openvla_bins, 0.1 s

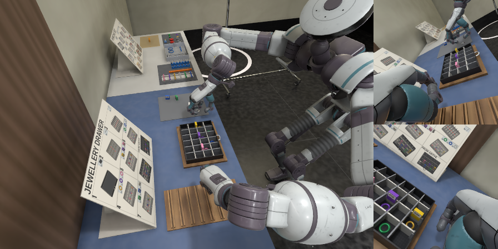R 72 -58 1080, 6 75 66, -97 21 -15, 17, tips 24 32 133, 25 85 135, 9 54 93. L 81 222 715, -5 60 80, 52 70 -49, 0, tips 45 -96 117, 40 -136 150, 7 -50 80. Base. Camera 742, -5 -73 -68

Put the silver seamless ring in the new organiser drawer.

125 118 141 129 128 128 36 128 128 128 128 128 128 128 128 128 128 128 128 128 128 128 0 128 128 128 128 128 128 128 128 128 128 128 128
